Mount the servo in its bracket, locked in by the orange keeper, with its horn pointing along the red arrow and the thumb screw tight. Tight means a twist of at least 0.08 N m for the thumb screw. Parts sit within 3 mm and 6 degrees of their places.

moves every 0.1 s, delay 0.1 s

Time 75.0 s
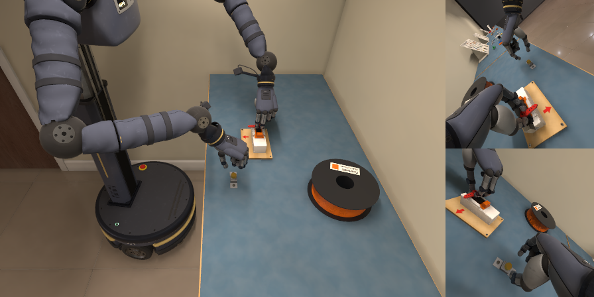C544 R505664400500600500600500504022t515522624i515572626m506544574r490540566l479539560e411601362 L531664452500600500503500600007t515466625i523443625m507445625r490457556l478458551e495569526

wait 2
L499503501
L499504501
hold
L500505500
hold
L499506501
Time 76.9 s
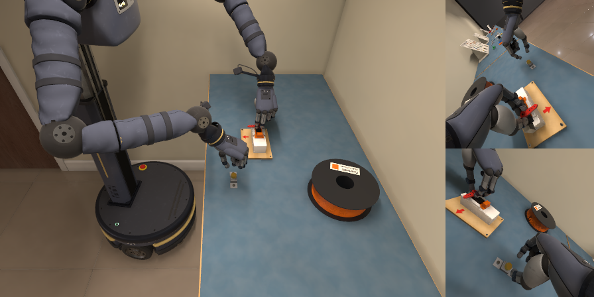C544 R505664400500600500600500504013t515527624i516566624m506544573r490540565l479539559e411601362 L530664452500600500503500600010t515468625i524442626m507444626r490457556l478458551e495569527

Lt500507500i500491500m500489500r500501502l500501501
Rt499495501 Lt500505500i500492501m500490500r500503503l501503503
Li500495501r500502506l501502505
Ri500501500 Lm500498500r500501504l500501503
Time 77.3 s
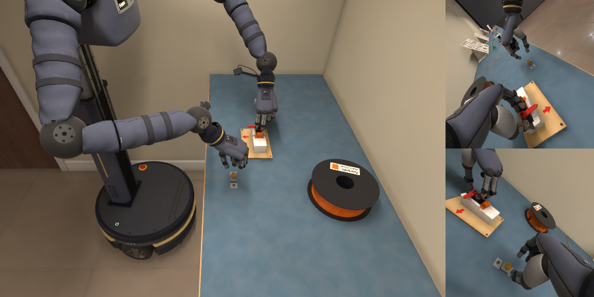C544 R505664400500600500600500504016t515525624i515568625m506544574r490540566l478539560e411601362 L531664452500600500503500600025t515474625i524434625m507435625r490459557l478460552e495570526

Lt500499500l500500502
Lr500500502l500499503
hold
L500499500r500500502l500500503
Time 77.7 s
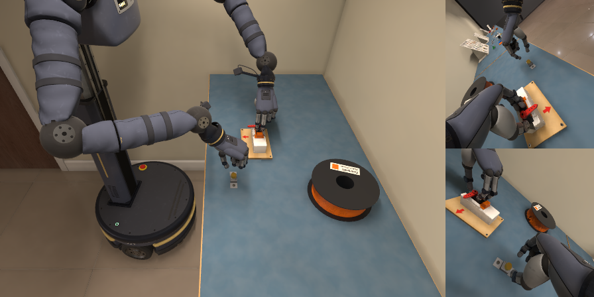C544 R505664400500600500600500504017t515524624i515569625m506544574r490540566l478539560e411601362 L531664452500600500503500600026t515474625i524433626m507432625r490460562l478461556e495570526

L500498500r500500502
R500501500 L500495501r500500502
R500504500 L500492502r500500502
R500507500 L501490504e502494509
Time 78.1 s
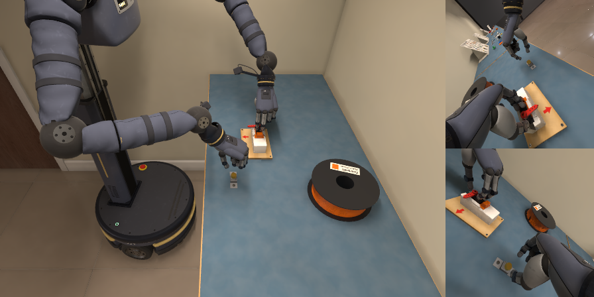C544 R505664400500600500600500504017t515524624i515569625m506544574r490540566l478539560e411601362 L531663452500600500503500600026t515474625i524433626m507432625r490460565l478461559e495569527

R500509500 L503488507
R500510500 L509487514
R500510500 L514489523
R499510500 L519493533
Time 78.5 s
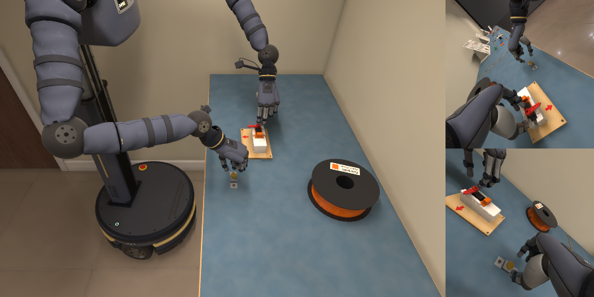C544 R506668400500600500600500504017t515524624i515569625m506544574r490540566l478539560e411602363 L533658455500600500503500600026t515473625i524433626m507432625r490460566l478461559e497565531

R500509502 L523496540
R500509501 L524499543
R500509500 L522501541
R499509500 L518502533
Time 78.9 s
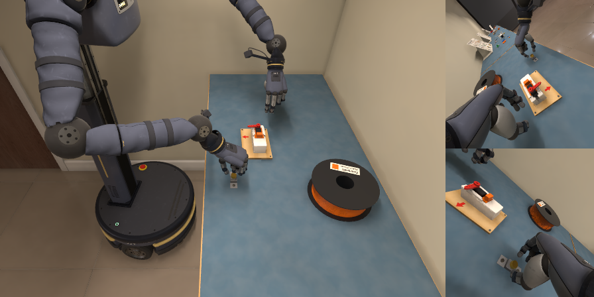C544 R506671400500600500600500504017t515524624i515569625m506544574r490540566l478539560e411604364 L541656469500600500503500600026t515473625i524433626m507432625r490460566l478461559e496566540

R500507499 L513503524
R500505499 L507502513
L503501506
hold
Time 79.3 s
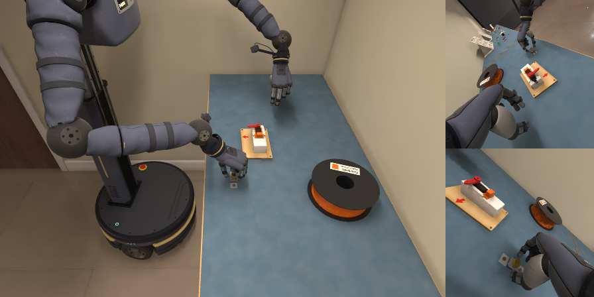C544 R506675400500600500600500504017t515524624i515569625m506544574r490540566l478539560e411605366 L548657482500600500503500600026t515473625i524433626m507432625r490460566l478461559e495569543

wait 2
Rt500502500i500497500
R500501500t501509498i501491498m500500498r500500498l501500499
Rt500503500i500497500m500499500r499500500l501500500
R500501500t501509498i501492498m500500498r500500498l500500498
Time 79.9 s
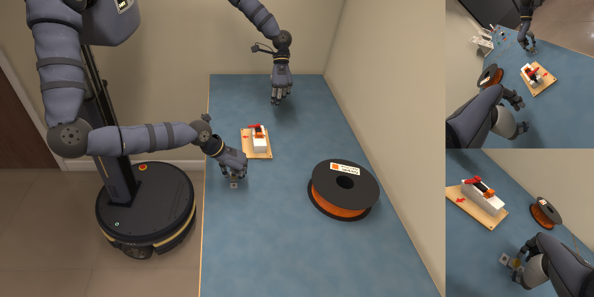C544 R506675400500600500600500504013t515527624i516566625m506544574r490540566l479539559e411605366 L548657483500600500503500600026t515473625i524433626m507432625r490460566l478461559e495569543

Rt500497501i499503501m500500501r500500501l500500501
Rl500500501
Rt500495501i499505501
Rt500502500i500497500
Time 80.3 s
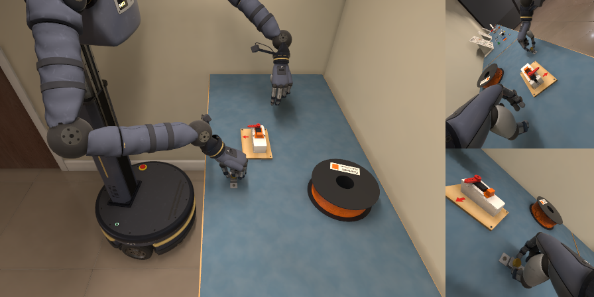C544 R506675400500600499600500504011t515529624i515565625m506543573r490540566l479539560e411605366 L548657483500600500503500600026t515473625i524433626m507432625r490460566l478461559e495569543

Rt500505500i500495500
hold
Rt500504500i501495500
Rt500499500i500498500
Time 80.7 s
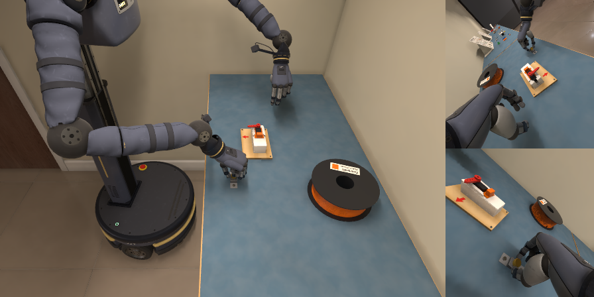C544 R506675400500600500600500504007t515531624i515562626m506543574r490540566l479539560e411605366 L548657483500600500503500600026t515473625i524433626m507432625r490460566l478461559e495569543

Rt500504499i501494498m500500499r500500499l500500499
Rt501510497i502490496m500500497r500500497l500500497
Rt501513496i502488496l501500497
Rm500500497r500500497
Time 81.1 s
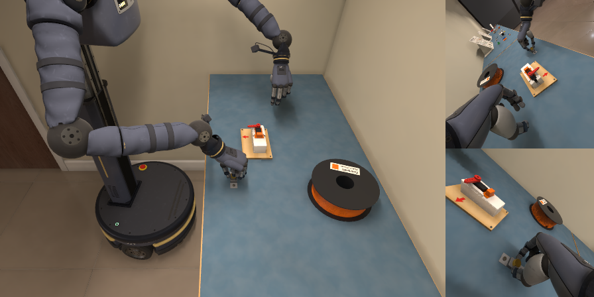C544 R506675400500600500600500504005t515532624i516560625m506544572r490540564l478539558e411605366 L548657483500600500503500600026t515473625i524433626m507432625r490460566l478461559e495569543

Rm500500497r500500497l501501497
Rm500500497
Rm500500497r500500497l500500498
Rm500500497r500501497l500500498
hold
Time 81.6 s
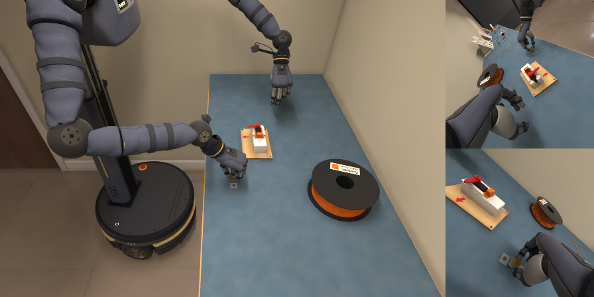C544 R506675400500600500600500504005t516533624i516560625m507544568r490540560l479540555e411605366 L548657483500600500503500600026t515473625i524433626m507432625r490460566l478461559e495569543

Rm500500497r500501497l500501498
hold
R500499500
R500498500m500501498r499501499l500501499
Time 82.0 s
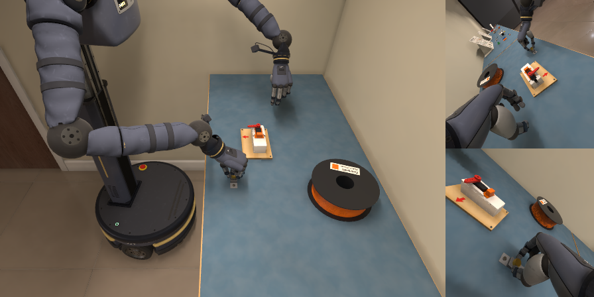C544 R506675400500600500600500504005t516533624i516560625m507544565r490541557l479541552e411605366 L548657483500600500503500600026t515473625i524433626m507432625r490460566l478461559e495569543

R500498500
R500498500
R500497500
R500496500
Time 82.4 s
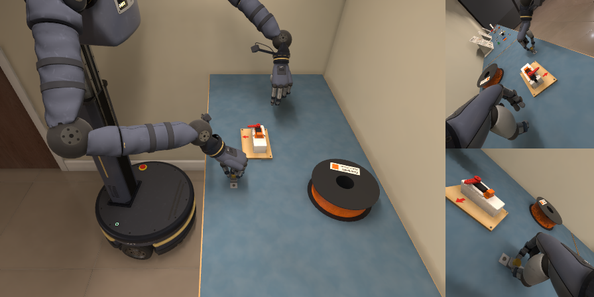C544 R506675400500600500600500504005t516533624i516560625m507545563r490542556l478542551e411605366 L548657483500600500503500600026t515473625i524433626m507432625r490460566l478461559e495569543

R500495500
R500495500
R500494500
R500494500
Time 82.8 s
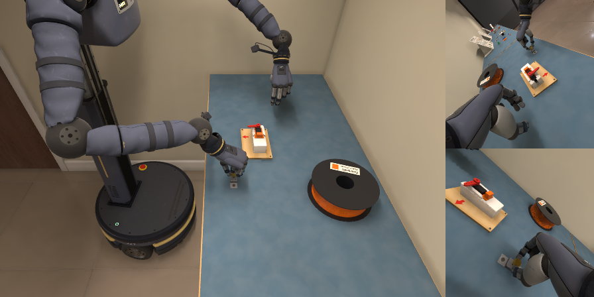C544 R506673400500600499600500504005t516533624i516560625m507545563r490542556l478542551e411604365 L548657483500600500503500600026t515473625i524433626m507432625r490460566l478461559e495569543

R500494500
R500494500
R501494501
R501494501
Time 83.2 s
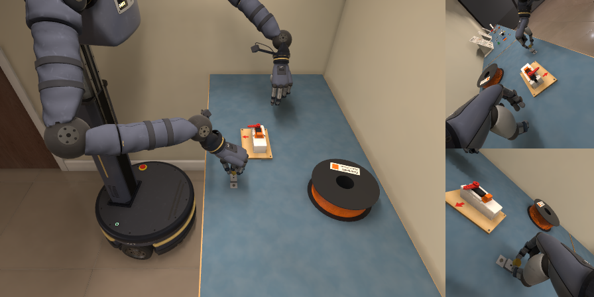C544 R506670400500600500600500504005t516533624i516560625m507545563r490542556l478542551e411603364 L548657483500600500503500600026t515473625i524433626m507432625r490460566l478461559e495569543

hold
hold
hold
R501494504
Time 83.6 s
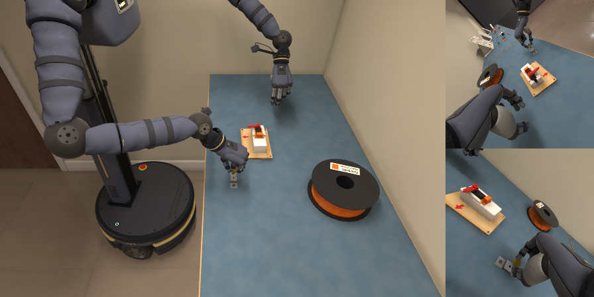C544 R506669400500600500600500504005t516533624i516560625m507545563r490542556l478542551e411603364 L548657483500600500503500600026t515473625i524433626m507432625r490460566l478461559e495569543

R503489509
R506484515
R508482519
R510484522
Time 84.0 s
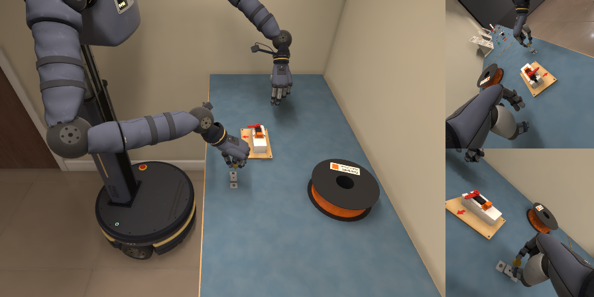C544 R507665403500600499600500504005t516533624i516560625m507545563r490542556l478542551e413603365 L548657483500600500503500600026t515473625i524433626m507432625r490460566l478461559e495569543

R511489523
R511492525
R511493525
R511494526
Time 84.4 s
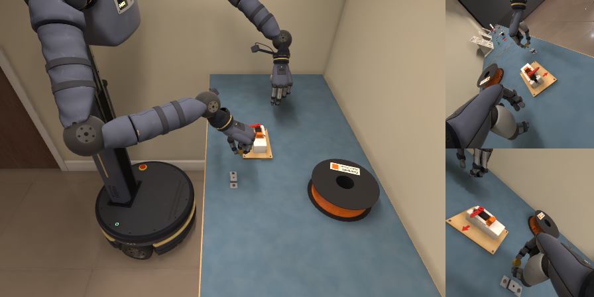C544 R512660413500600500600500504005t516533624i516560625m507545563r490542556l478542551e419607370 L548657483500600500503500600026t515473625i524433626m507432625r490460566l478461559e495569543

R511494527
R512494528e518505517
R512494528
R512495528
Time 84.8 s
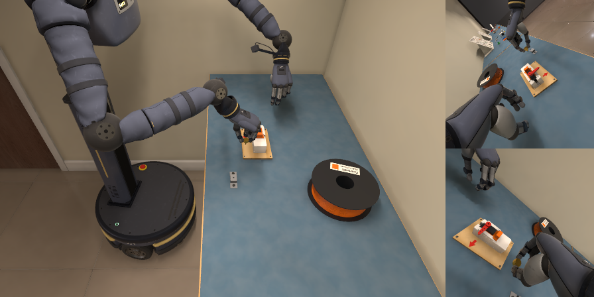C544 R517657425500600500600500504005t516533624i516560625m507545563r490542556l478542551e426610377 L548657483500600500503500600026t515473625i524433626m507432625r490460566l478461559e495569543

R512497529
R513497527
R513499526
R514500528
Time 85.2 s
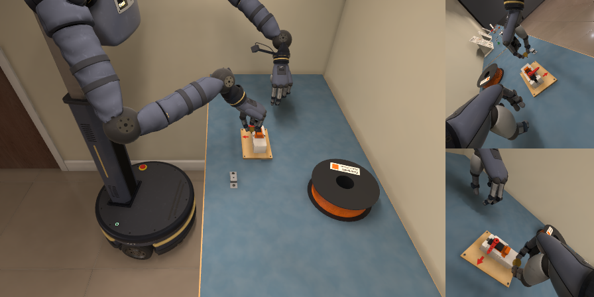C544 R522655437500600500600500504005t516533624i516560625m507545563r490542556l478542551e434612387 L548657483500600500503500600026t515473625i524433626m507432625r490460566l478461559e495569543

R514501530
R512501527t502511497r500501499
R509503521
R506506513
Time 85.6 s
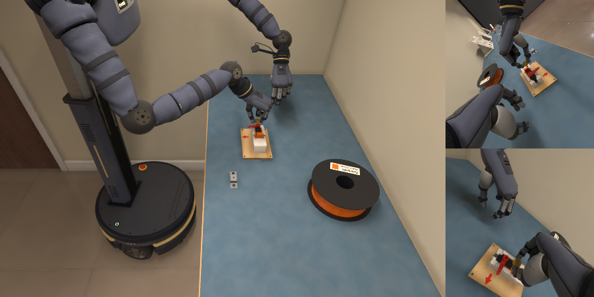C544 R528656449500600500600500504005t516533624i516560625m507545563r490542556l478542551e441613397 L548657483500600500503500600026t515473625i524433626m507432625r490460566l478461559e495569543

R502508506
R500506501
hold
hold
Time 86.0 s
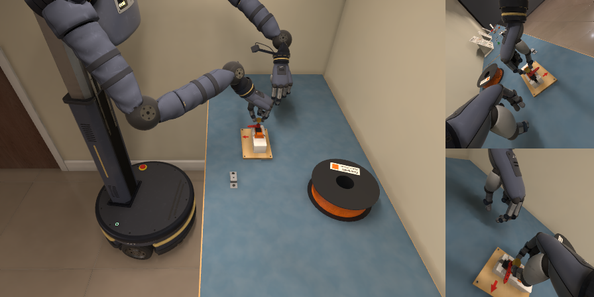C544 R530659452500600499600500504005t517533624i516560625m507545563r490543556l478542551e442614401 L548657483500600500503500600026t515473625i524433626m507432625r490460566l478461559e495569543

hold
R500501500
R500502499
R500502499
hold
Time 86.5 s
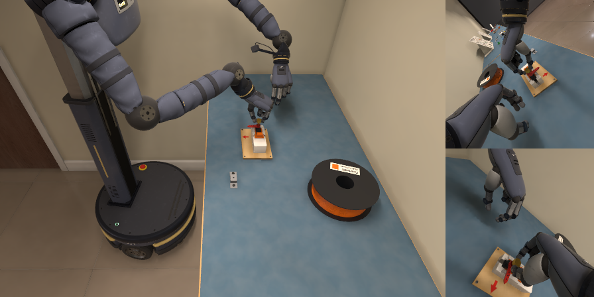C544 R530659452500600500600500504005t517533624i516560625m507545563r490543556l478542551e442614401 L548657483500600500503500600026t515473625i524433626m507432625r490460566l478461559e495569543

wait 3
Rt500511497i502488496
R500500499
hold
R500501500
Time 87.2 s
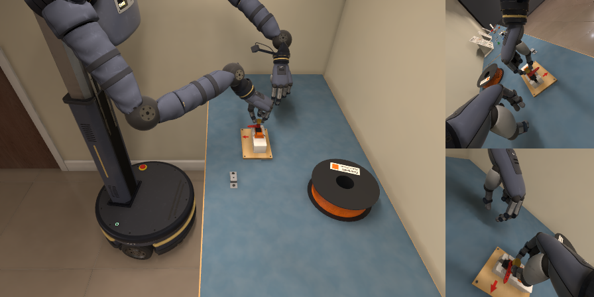C544 R530659452500600500600500504005t517533624i516560625m507545563r490543556l478542551e442614401 L548657483500600500503500600026t515473625i524433626m507432625r490460566l478461559e495569543

R500502500
R500502500
R500501500
hold
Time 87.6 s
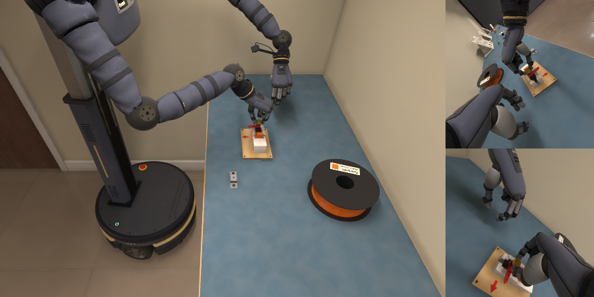C544 R530660452500600500600500504005t517533624i516560625m507545563r490543556l478542551e442614401 L548657483500600500503500600026t515473625i524433626m507432625r490460566l478461559e495569543

R499501500
hold
R500501500
hold
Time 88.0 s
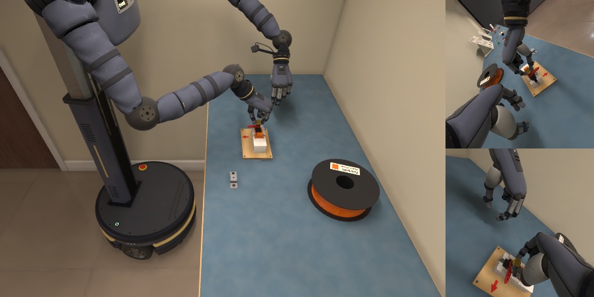C544 R530661452500600500600500504005t517533624i516560625m507545563r490543556l478542551e442614401 L548657483500600500503500600026t515473625i524433626m507432625r490460566l478461559e495569543

R500501499
hold
R500502499
Rt499511497
R500500500
hold
R500500499
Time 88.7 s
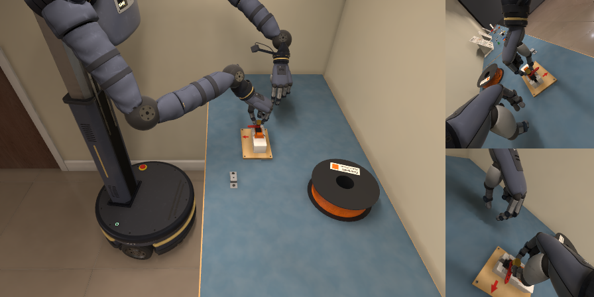C544 R530661452500600500600500504005t516533624i516560625m507545563r490543556l478542551e442614401 L548657483500600500503500600026t515473625i524433626m507432625r490460566l478461559e495569543

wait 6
Rt501504499i501496499m500500501r500500501l500500501
Rt500496500i500504500m500500502r500499502l500499502
Rt498495500i501505500m500500503r500499502
Rt493497500i505503500m500500503r500499502l501499502
R500500501t489501500i510499500r500500502
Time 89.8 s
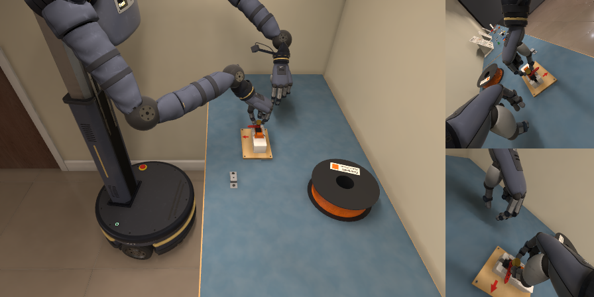C544 R530661452500600499600500504008t517531624i516562625m507545564r490542557l478541552e442614401 L548657483500600500503500600026t515473625i524433626m507432625r490460566l478461559e495569543

Rt488505500i511495500m500500502l501500502
Rt492507500i507493500r500500501
Rt499508500i501493499r500500501
Rt505510499i496491498m500500501r500500501
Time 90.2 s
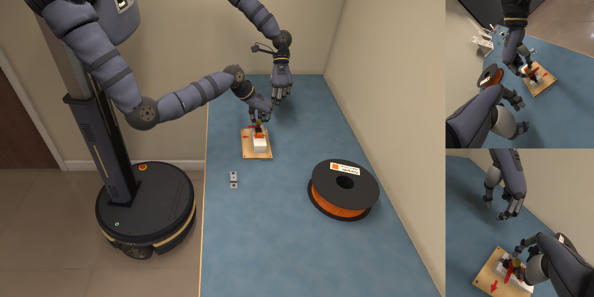C544 R530661452500600499600500504005t503533624i529560626m507545567r490542560l479541555e442614401 L548657483500600500503500600026t515473625i524433626m507432625r490460566l478461559e495569543

Rt508510498i494490497l500500501
Rt509505499i496493498r500500501
Rm500500501
Ri496494497
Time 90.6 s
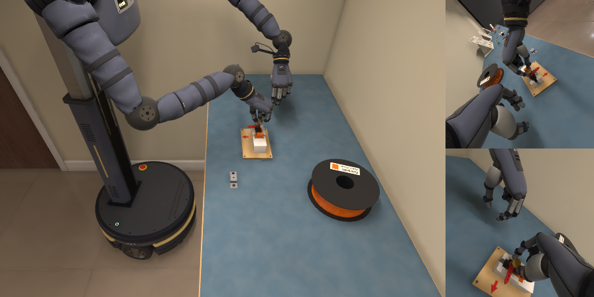C544 R530661452500600500600500504000t506538624i526556625m507545568r490541561l478541556e442614401 L548657483500600500503500600026t515473625i524433626m507432625r490460566l478461559e495569543

Rt508505498
Rt509506498i495493497
Rt510507497i496493497
Rt510508497i496492497
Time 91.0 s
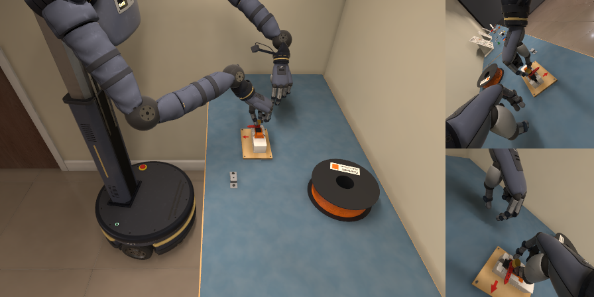C544 R530661452500600500600500504001t509535624i522558625m507545569r490541561l478541556e442614401 L548657483500600500503500600026t515473625i524433626m507432625r490460566l478461559e495569543

Rt509509497i496492497
hold
Rt503499500i497502500
Rt502496500i499505500
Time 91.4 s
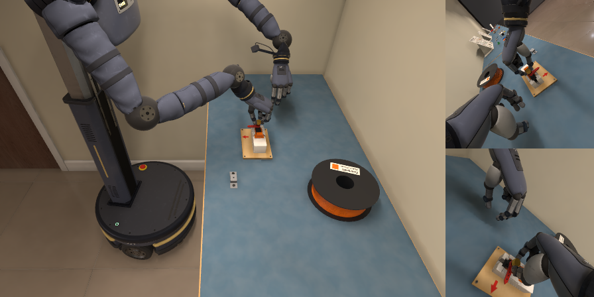C544 R530661452500600500600500504004t516533624i516559625m507545569r490541561l478541556e442614401 L548657483500600500503500600026t515473625i524433626m507432625r490460566l478461559e495569543

Rt501495500
Rt497496500i503503500
Rt491500500i509500500
Rt486504500i512497500
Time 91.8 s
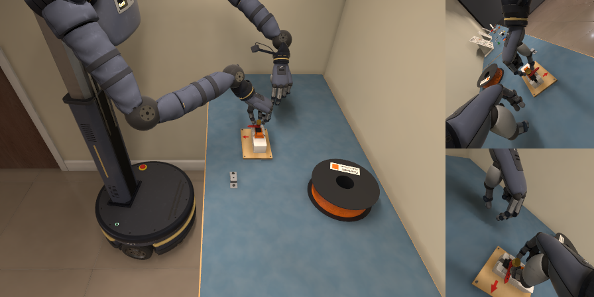C544 R530661452500600500600500504011t517529624i516564625m507545569r490541561l478541556e442614401 L548657483500600500503500600026t515473625i524433626m507432625r490460566l478461559e495569543

Rt488506500i511494500
Rt495507500i504493500
Rt503509499i498491498
Rt508511498i495490497
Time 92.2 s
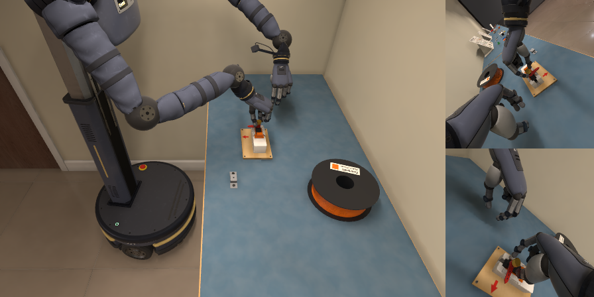C544 R530661452500600500600500504003t503534624i529559625m507545569r490541561l478541556e442614401 L548657483500600500503500600026t515473625i524433626m507432625r490460566l478461559e495569543

Rt509507499i495492498
Ri496493498
Rt508505499i495493497
Rt508505498
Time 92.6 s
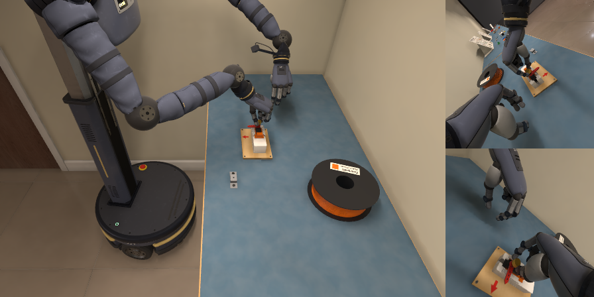C544 R530661452500600500600500504000t506537624i526557626m507545569r490541561l478541556e442614401 L548657483500600500503500600026t515473625i524433626m507432625r490460566l478461559e495569543

Rt509506498i495493497
Rt510507498i495493497
Rt510508497i495493497
Rt509510497i496492497
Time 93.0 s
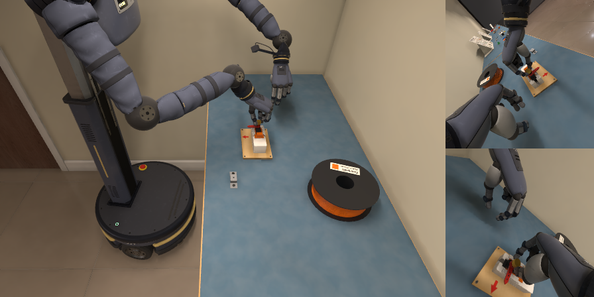C544 R530661452500600500600500504003t510534624i521558625m507545569r490541561l478541556e442614401 L548657483500600500503500600026t515473625i524433626m507432625r490460566l478461559e495569543

Rt508510497
Rt504500500i498500500
Rt503498500i499503500
Rt502496500i499505500
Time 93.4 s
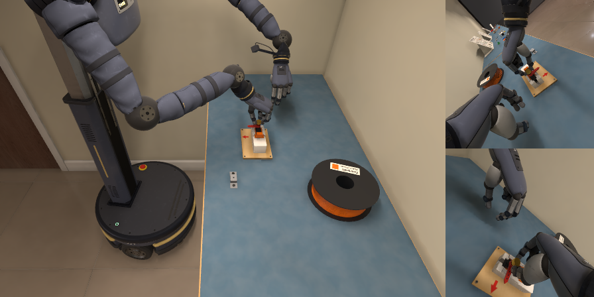C544 R530661452500600499600500504006t516532625i516560626m507545569r490541561l478541556e442614401 L548657483500600500503500600026t515473625i524433626m507432625r490460566l478461559e495569543

Rt499497499i501503499
Rt493499500i506501500
Rt488502500i511498500
Rt487505500i512495500
